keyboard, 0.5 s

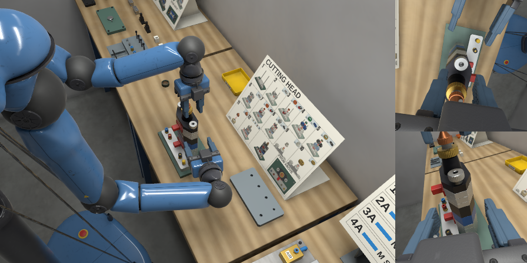R 3 941 681, -26 25 93, 96 1 26, 67. L -15 847 748, 1 100 -9, -90 -3 -44, 38. Base. Camera 1105, 0 79 62, 100 0 0

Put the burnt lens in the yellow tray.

R> a38 r26 w13 k25 e18 l1 x8 L> a3 r29 w83 k11 l6 z8
